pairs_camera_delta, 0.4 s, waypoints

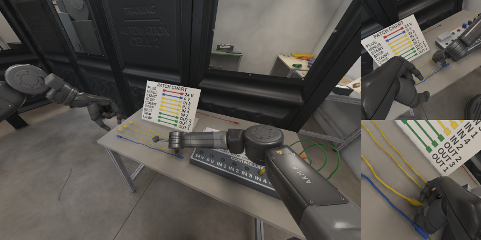R -16 178 714, 0 79 61, 14 -60 79, 1, tips 17 34 107, 21 56 108, 7 45 65, -10 42 58, -22 41 52. L -247 16 442, 28 86 42, -54 50 -67, 16, tips 15 -25 124, 16 -69 125, 6 -44 74, -10 -40 66, -21 -39 59. Base. Head 0 34. Camera 1383, 0 -79 -61

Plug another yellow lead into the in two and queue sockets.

R: position x=+2 y=-24 z=-20 rotation rx=+0.0 ry=-0.5 rz=-0.1 grip=-1 thumb thumb_x=+2 thumb_y=+16 thumb_z=-9 index index_x=+1 index_y=-15 index_z=-9 middle middle_x=+0 middle_y=+0 middle_z=-1 ring ring_x=-1 ring_y=+1 ring_z=-1 little little_x=+0 little_y=+0 little_z=-2 | L: position x=+0 y=-1 z=+0 rotation rx=-0.3 ry=-0.7 rz=-0.5 grip=-1 thumb thumb_x=+0 thumb_y=+0 thumb_z=+0 index index_x=+0 index_y=+0 index_z=+0 middle middle_x=+0 middle_y=+0 middle_z=+0 ring ring_x=+0 ring_y=+0 ring_z=+0 little little_x=+0 little_y=+0 little_z=+0 | base forward=+0 left=+0 turn_left=+0.0 | head pan=-0.1 tilt=+0.0
